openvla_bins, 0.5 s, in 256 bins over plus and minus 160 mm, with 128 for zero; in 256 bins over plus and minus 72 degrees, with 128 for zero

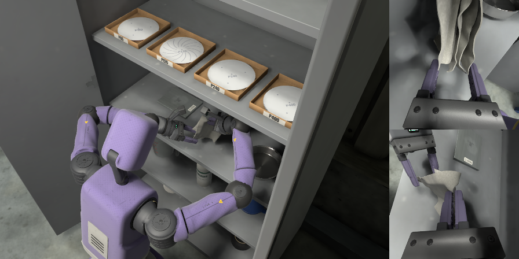R 61 -29 1322, -48 -10 87, 32 -94 7, 3. L -2 24 1393, 89 28 35, 2 75 -66, 43. Camera 1110, 0 -66 -75

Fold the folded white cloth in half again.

128 128 128 128 128 128 19 128 123 131 128 128 128 231
